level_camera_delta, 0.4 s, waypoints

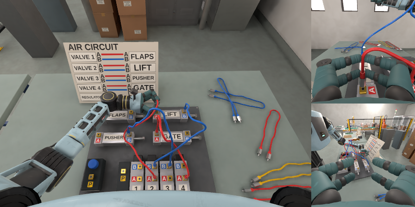R 432 264 219, -96 18 23, 24 0 97, 33, tips 19 -25 110, 19 25 109, -19 25 109, -19 -25 109. L 24 531 341, 100 5 -1, -1 0 -100, 1, tips 19 8 109, 19 -9 109, -19 -11 109, -19 10 108. Base. Head 0 57. Camera 1479, 0 84 54, 100 0 0

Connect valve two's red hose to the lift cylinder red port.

R500500500500500500501t500500500i500501500m500500500r500499501 L503510500499500500499t500491493i500514489m500514488r500487490 B500500500 E499500
